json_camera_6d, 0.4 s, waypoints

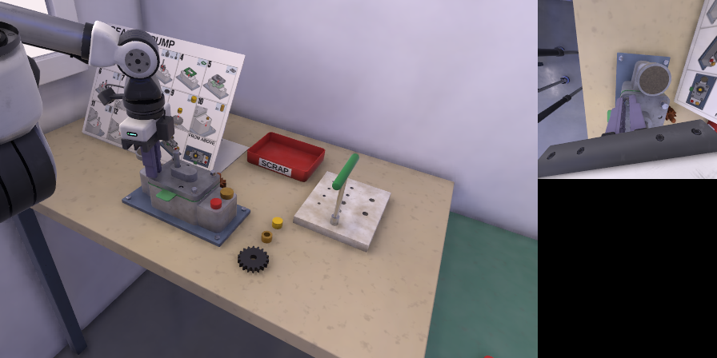R -227 -20 718, -7 81 58, 17 -56 81, 9. Base. Camera 517, 7 -81 -58
{"arm": {"position": [-0.227, -0.020, 0.718], "rotation": [-0.983, -0.155, 0.098, 0.169, -0.562, 0.810], "gripper": 0.009}, "base": [0.000, 0.000, 0.000]}

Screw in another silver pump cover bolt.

{"arm": {"position": [-0.227, -0.019, 0.719], "rotation": [-0.557, -0.513, 0.653, 0.827, -0.274, 0.490], "gripper": 0.006}, "base": [0.000, 0.000, 0.000]}
